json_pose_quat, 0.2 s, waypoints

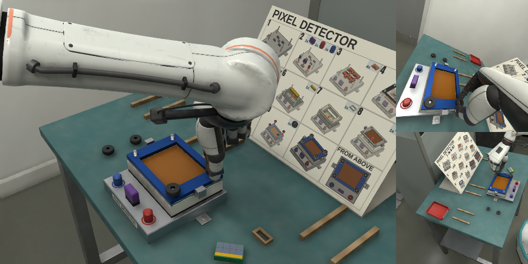R 542 -147 93, 1 -1 -100, 68 73 0, 8, tips 21 46 176, 22 88 178, 10 64 89, -14 61 80, -31 60 72. Base. Camera 68 -517 611, 61 52 -59, 64 -77 -2
{"arm": {"position": [0.542, -0.147, 0.093], "rotation": [0.007, 0.366, 0.931, -0.001], "gripper": 0.008, "thumb": [0.021, 0.046, 0.176], "index": [0.022, 0.088, 0.178], "middle": [0.010, 0.064, 0.089], "ring": [-0.014, 0.061, 0.080], "little": [-0.031, 0.060, 0.072]}, "base": [0.000, 0.000, 0.000]}

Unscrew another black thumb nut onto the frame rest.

{"arm": {"position": [0.541, -0.148, 0.093], "rotation": [-0.003, 0.262, 0.965, 0.000], "gripper": 0.000, "thumb": [0.022, 0.061, 0.171], "index": [0.025, 0.069, 0.172], "ring": [-0.015, 0.061, 0.079], "little": [-0.030, 0.060, 0.072]}}
